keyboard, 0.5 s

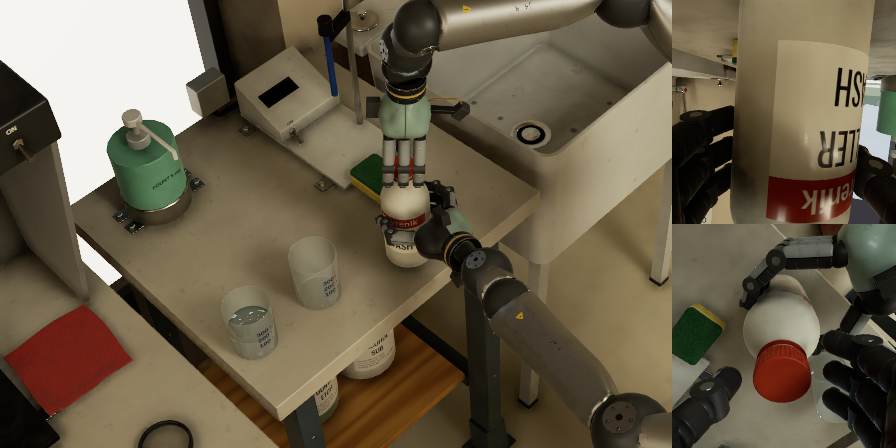R -28 1249 1243, -9 100 -1, -2 -1 -100, 57, tips 0 -39 145, 23 35 147, 0 35 147, -23 35 147. L -22 1357 1244, -46 27 84, -88 0 -48, 71, tips 0 51 145, 23 -38 147, 0 -38 147, -23 -37 147. Camera 1465, -8 74 67, 99 11 0

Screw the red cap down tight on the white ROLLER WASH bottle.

R> d1 r1 w1 i5 q42 x5 thumb 0 1 1 L> x15
